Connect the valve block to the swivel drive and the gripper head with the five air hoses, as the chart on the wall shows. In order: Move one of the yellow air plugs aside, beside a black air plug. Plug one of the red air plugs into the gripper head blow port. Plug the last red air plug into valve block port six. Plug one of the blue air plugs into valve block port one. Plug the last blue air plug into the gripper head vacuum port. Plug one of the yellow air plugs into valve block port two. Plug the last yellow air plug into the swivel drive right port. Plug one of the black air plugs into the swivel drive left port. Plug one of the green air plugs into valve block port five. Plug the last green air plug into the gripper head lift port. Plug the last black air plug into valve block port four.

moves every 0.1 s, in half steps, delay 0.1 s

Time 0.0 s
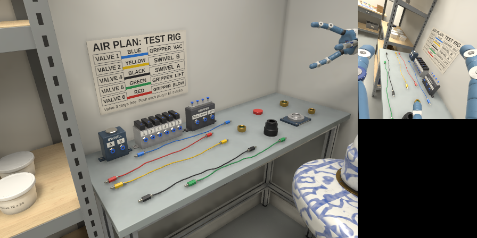C524 R616537472401507486487510599142t500418647i571541647m429541647e680514401

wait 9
R497500500
R490500501t500506500i495497500m505497500
R483500499t500512500i490494500m510494500
R486500499t500511500i490494500m510494500
Rt500509499i491495499m509495499
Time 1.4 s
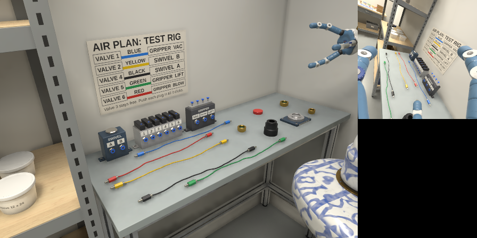C524 R614537472401507486487510599135t500424647i565538647m435538647e679513401

Rt500506500i491495500m509495500
Rt500505500i490495500m510495500
Rt500506500i490494500m510494500
Rt500507500i490494500m510494500
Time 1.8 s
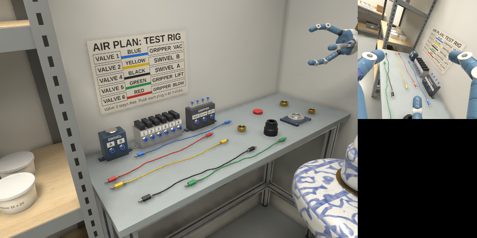C524 R614537472401507486487510599111t500434647i554531647m446531647e679513401

Rt500508500i490494500m510494500
Rt500508500i490494499m510494499
Rt500508500i490494495m510494495
Rt500508500i490494491m510494491 B499504500
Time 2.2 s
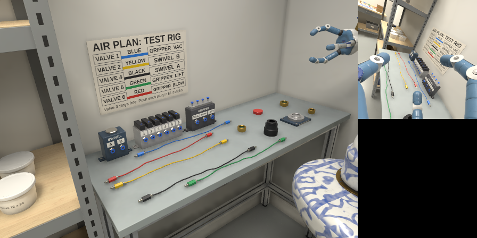C524 R614537472401507486487510599086t500444647i542524647m458524647e679513401

Rt500509500i489494487m511494487 B497512500
Rt500510496i490494490m510494490 B495520500
Rt500512492i490494495m510494495 B493527500
Rt500512489i495497499m505497499 B491534501
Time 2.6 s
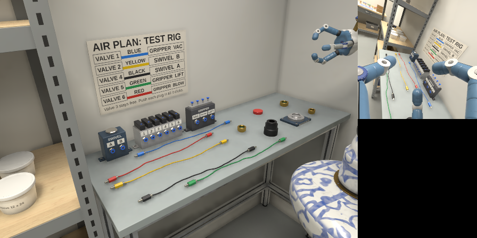C524 R610537469401507486487510599057t500455646i528516634m472516634e675513399

Rt500512490i495497500m505497500 B489540501
Rt500510493 B488544500
Rt500507497 B488546500
Rt500506499 B487547501
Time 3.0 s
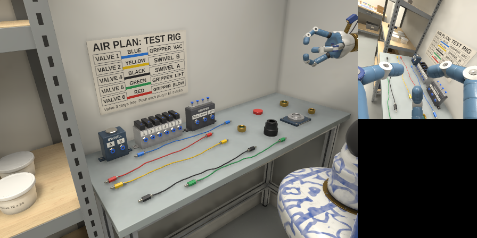C524 R596537459401507486487510599037t500470634i521512633m479512633e662513389

Rt500496502i497498498m503498498 B487548501
Rt500502499i488493493m512493493 B488545500
Rt500503499i501500500m499500500 B489542500
Ri503502502m497502502 B490536501
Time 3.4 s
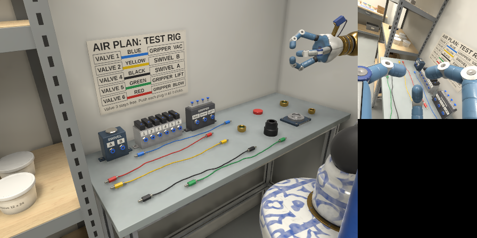C524 R580537447401507486487510599029t500472634i517510631m483510631e646513377

Rt500502500 B492530501
B495521500
B497513500
hold
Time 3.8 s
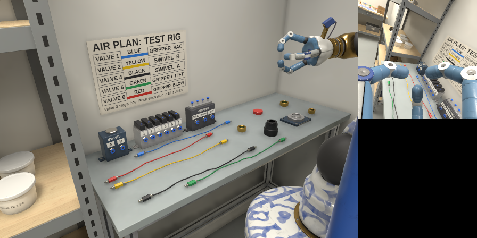C524 R569537439401507486487509599030t500477633i520511633m480511633e635513369

hold
hold
hold
hold
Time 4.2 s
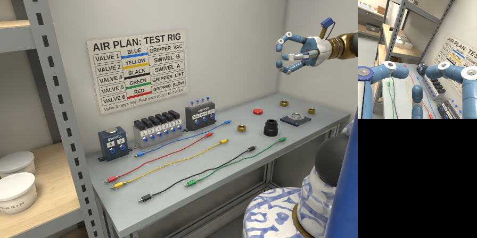C524 R568537439401507486487510599030t500476633i520511633m480511633e634513368

hold
R500504503499500498500
R497512505496498495500
R492522509492498494500
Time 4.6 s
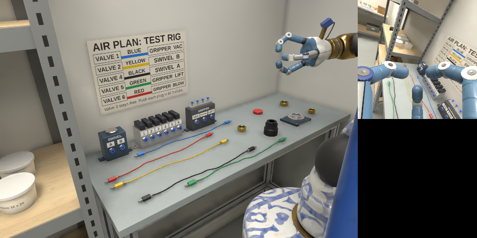C524 R568538439401508486487510599031t500476633i520511633m480511633e634513368

R490530513489496491500
R489538515487496488500
R486546517484496485500
R484554519482494481500
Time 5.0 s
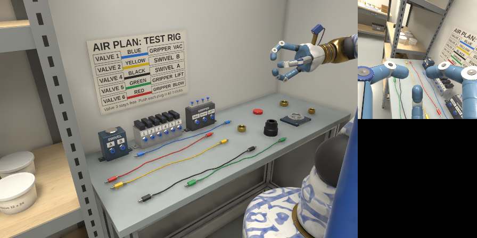C524 R566545442403513482485520597031t500476633i520512633m480511633e634514374

R483562520481494477500
R481570521477494473500e476498555
R479578518476492468500e467496560
R477584519477492464500e464498562
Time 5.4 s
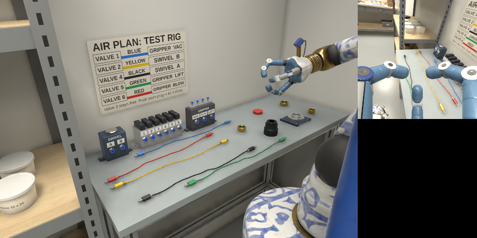C524 R562560445407526474484537591031t500476633i520512633m480512633e631515384

R479590518478492458500e458500562
R482592516478492456500e451500563
R485594513480492452500e442498562
R488596513483492446500e434498561
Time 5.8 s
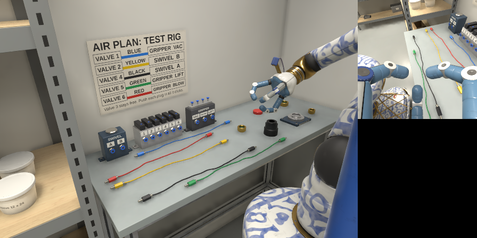C524 R558580449420546462492556583031t500476633i520512633m480512633e623516398

R493594514485492442500e426498558
R499590517489492438500e417498554
R504580520495492436500e411498547
R509572523500492432500e402496539
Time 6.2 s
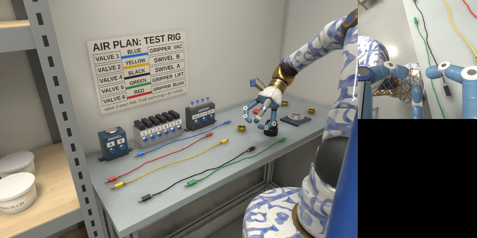C524 R558600452447569451512563577031t500476633i520512633m480512633e609516411

R515558530506492432500e397496530
R515544540513490432500e392496521
R513528546520490431500e391496511
R510510552527492433500e392494500
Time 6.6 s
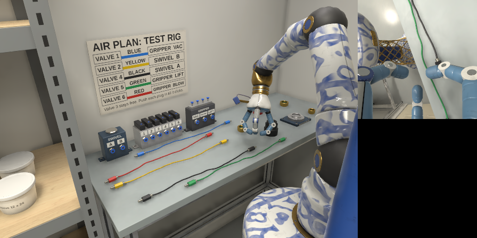C524 R562612459488588453535548581031t500476633i520512633m480512633e588517419

R505500543527494435500e390496491
R498504513519504439500e392502484
R498514476512516440500e393506478
R501516449511524441500e396508473
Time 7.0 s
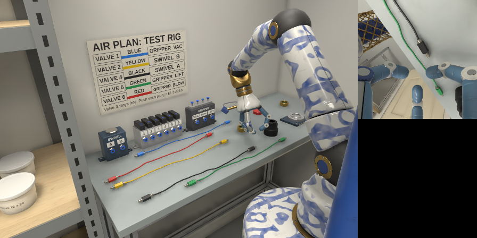C524 R564614465528590467550516585031t500476633i520512633m480512633e566517418

R505510441512528443500e398510466
R502504446518530448500e403512459
R492502457528532453500e406514454
R484500466536532459500e411516447
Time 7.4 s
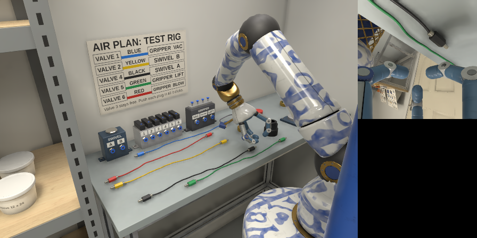C524 R565615454554578468567484573031t500476633i520512633m480512633e545518411

R478496474542532467500e418518441
R478492480546530471500e426518437
R474488488549528477500e433518436
R466486500554528483500e437520435
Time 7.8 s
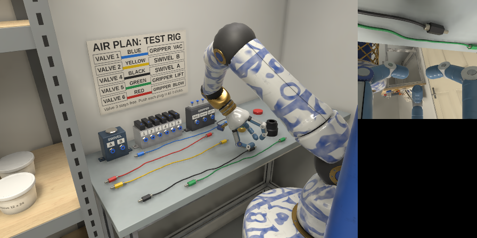C524 R561614450565573478573448545031t500476633i520512633m480512633e528521399

R449486517563532491500e442524434
R429486537569534501500e445530439
R416484550572534510500e452534444
R411482552568530516500e459532448
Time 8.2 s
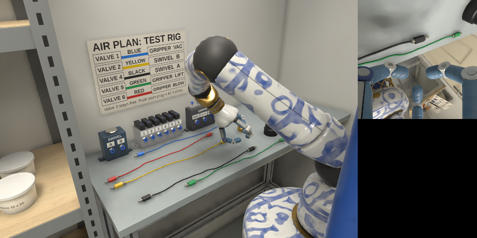C524 R549611455564577498577436498031t500476633i520512633m480512633e516526385

R411478549564524519500e464530452
R419476540554518520500e471526456
R428476532542514519500e479520463
R443478525533510517500e487514472
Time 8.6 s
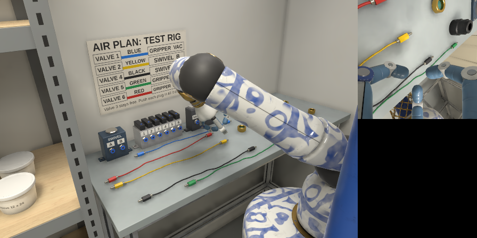C524 R530606465554581522581457461031t500476633i520512633m480512633e508533375

R456482519524506513500e489512478
R472490510516504507500e493508485
R488496505508502504500e498502491
hold
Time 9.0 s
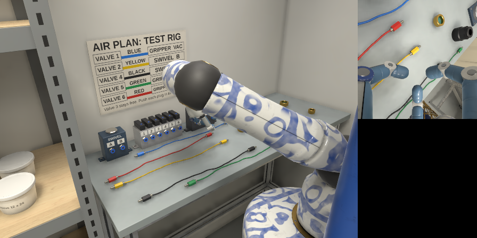C524 R521603468549581532582471451031t500476633i520512633m480512633e506536371

hold
R503502500
R509520508
R517540514
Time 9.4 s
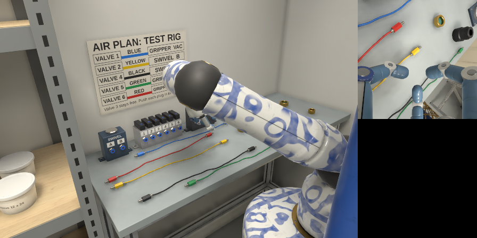C524 R522604469548581533582471451031t500476633i520512633m480512633e506536370

R524552519500498500500
R528556521
R527550519498498501500
R521542516
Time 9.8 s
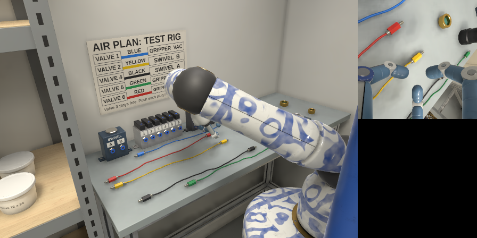C524 R527615473548581533582471452031t500476633i520512633m480512633e505539375

R513524510500498500500
hold
hold
hold
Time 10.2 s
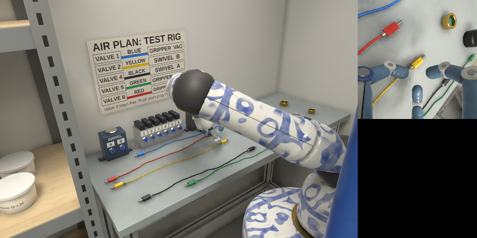C524 R529619475548581533583470452031t500476633i520512633m480512633e504541378

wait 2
R515516508
R528534518501502502500
R530540519
R524538516
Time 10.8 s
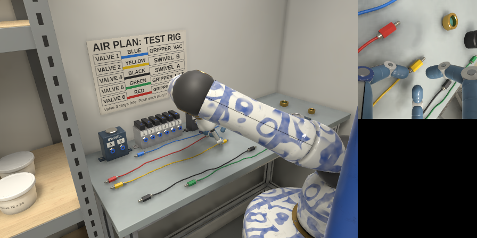C524 R532622476548582533583471452031t500476633i520512633m480512633e504543380

R516532510
R510524505
R504514502
R503506500
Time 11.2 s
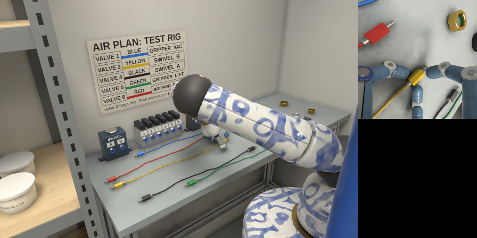C524 R535629479548582533583471452030t500477632i520512633m480512633e504546384

Rm499500500
hold
Rt500503501i497498500m502498500
Rt500505501i495497500m504497500
hold
